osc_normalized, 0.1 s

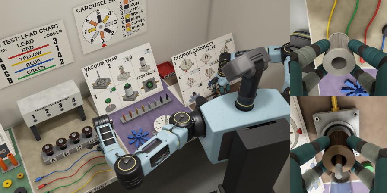R 465 -129 87, 0 1 -100, -99 -16 0, 21, tips 18 -19 131, 19 19 131, -19 19 131, -19 -20 131. L 224 534 103, 0 0 -100, 96 27 0, 23, tips 19 20 131, 19 -19 131, -19 -18 131, -19 19 131. Base. Camera -628 509 1315, 69 -13 -71, -24 -97 -5

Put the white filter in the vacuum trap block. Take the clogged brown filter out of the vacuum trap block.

[-0.006, 0.003, 0.121, 0.000, 0.000, 0.000, 0.89, 0.000, 0.000, 0.000, 0.000, 0.000, 0.000, 0.000, 0.000, 0.000, 0.000, 0.000, 0.000, 0.024, -0.068, 0.128, 0.003, -0.003, 0.031, 0.88, 0.001, -0.009, -0.009, 0.000, 0.008, -0.007, 0.000, 0.012, -0.008, 0.000, -0.006, -0.012, 0.000, 0.000, 0.000]
